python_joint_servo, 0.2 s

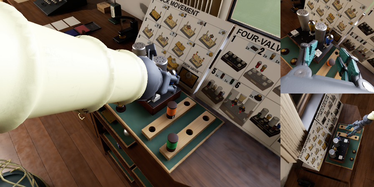R joints 143 37 14 109 20 -4 104, 839 -270 195, 62 42 -66, 55 -83 -1, 68. Torso joints 581. Camera 553 -599 596, 37 58 -73, 84 -54 -1
arm.servo_j([2.498, 0.641, 0.240, 1.898, 0.352, -0.061, 1.819])
arm.gripper.move(0.068)
torso.move(0.581)

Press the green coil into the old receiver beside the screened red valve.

arm.servo_j([2.567, 0.625, 0.180, 2.033, 0.467, 0.241, 1.938])
